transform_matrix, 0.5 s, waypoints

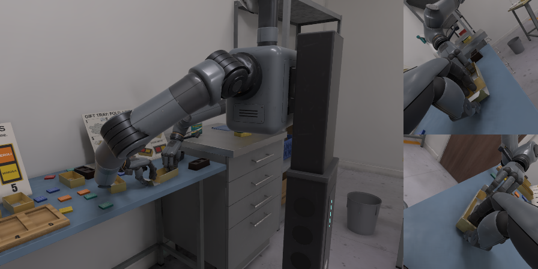R 486 -41 819, -1 3 -100, -10 99 3, 0, tips 17 40 122, 24 55 123, 6 54 124, -14 43 57. L 488 111 824, 0 -43 -90, 4 90 -43, 21, tips 17 -29 123, 25 -66 124, 6 -66 124, -13 -40 67. Base. Camera -266 852 1229, 54 -81 -21, -83 -55 -2
right matrix: -0.995 -0.100 -0.007 0.486 -0.100 0.994 0.033 -0.041 0.003 0.033 -0.999 0.819; gripper: 0.000; thumb: 0.017 0.040 0.122; index: 0.024 0.055 0.123; middle: 0.006 0.054 0.124; ring: -0.014 0.043 0.057
left matrix: -0.999 0.037 0.004 0.488 0.032 0.904 -0.426 0.111 -0.019 -0.426 -0.905 0.824; gripper: 0.021; thumb: 0.017 -0.029 0.123; index: 0.025 -0.066 0.124; middle: 0.006 -0.066 0.124; ring: -0.013 -0.040 0.067
base: 0.000 0.000 0.000

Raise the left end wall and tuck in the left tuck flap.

right matrix: -0.995 -0.100 -0.007 0.486 -0.100 0.994 0.032 -0.041 0.004 0.033 -0.999 0.819; thumb: 0.018 0.050 0.119; index: 0.024 0.050 0.121; middle: 0.006 0.050 0.123; ring: -0.013 0.043 0.057
left matrix: -0.998 0.070 0.005 0.488 0.067 0.970 -0.235 0.110 -0.022 -0.234 -0.972 0.819; gripper: 0.011; thumb: 0.018 -0.035 0.122; index: 0.025 -0.062 0.125; middle: 0.006 -0.062 0.124; ring: -0.013 -0.040 0.061
